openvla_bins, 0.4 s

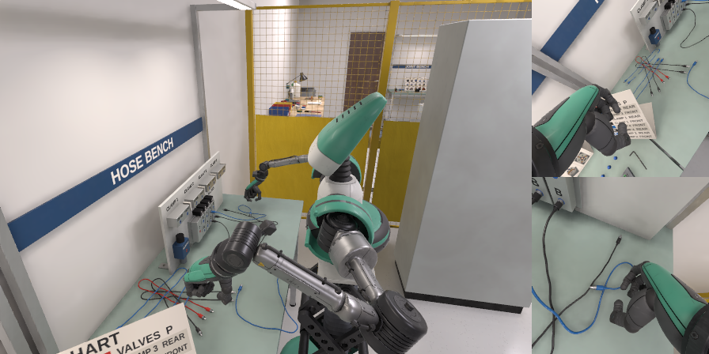R -67 144 1727, 18 98 11, -88 11 46, 11, tips 17 29 106, 17 65 108, 6 44 74, -10 41 66, -21 39 59. L -114 265 661, 1 92 40, 81 23 -54, 10, tips 17 -29 107, 18 -65 108, 6 -44 74, -10 -40 66, -21 -39 60. Base. Camera 886, -1 -92 -40

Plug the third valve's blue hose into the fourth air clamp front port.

114 146 125 135 57 145 29 128 128 128 128 128 128 128 128 128 128 128 128 128 128 128 128 128 128 128 128 128 26 128 128 128 128 128 128 128 128 128 128 128 128 128 128 128 128 128 128
